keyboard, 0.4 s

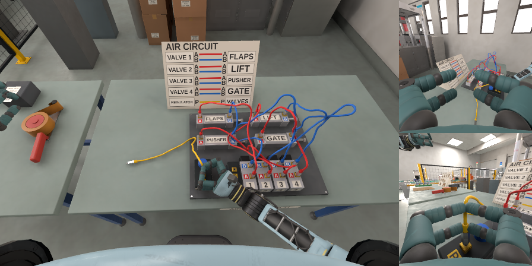R 2 603 255, -80 -9 59, 59 1 81, 0, tips 19 -6 109, 19 6 109, -19 10 106, -19 -11 106. L -421 313 307, 87 0 50, 50 0 -87, 26, tips 19 21 109, 19 -21 109, -19 -21 109, -19 21 109. Base. Head 0 57. Camera 1540, 0 84 54, 100 0 0

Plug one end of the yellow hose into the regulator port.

R> d1 f1 s1 L> x1
